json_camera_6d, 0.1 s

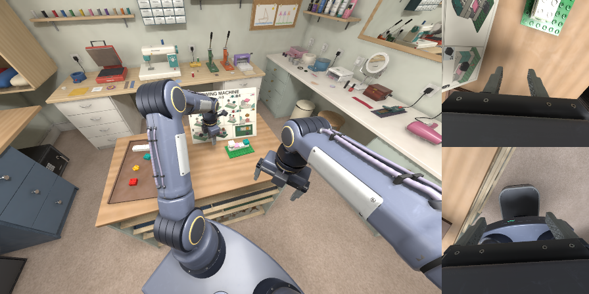R 168 123 462, 0 66 75, 82 43 -38, 110. L -51 -40 818, 1 66 75, 48 66 -58, 45. Base. Camera 691, 0 -66 -75
{"right": {"position": [0.168, 0.123, 0.462], "rotation": [0.568, -0.617, 0.545, 0.823, 0.426, -0.376], "gripper": 0.110}, "left": {"position": [-0.051, -0.040, 0.818], "rotation": [0.875, -0.368, 0.315, 0.485, 0.656, -0.578], "gripper": 0.045}, "base": [0.000, 0.000, 0.000]}

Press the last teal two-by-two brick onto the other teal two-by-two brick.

{"right": {"position": [0.168, 0.123, 0.463], "rotation": [0.568, -0.617, 0.545, 0.823, 0.426, -0.376], "gripper": 0.110}, "left": {"position": [-0.106, -0.030, 0.816], "rotation": [0.806, -0.443, 0.392, 0.591, 0.607, -0.531], "gripper": 0.045}, "base": [0.000, 0.000, 0.000]}
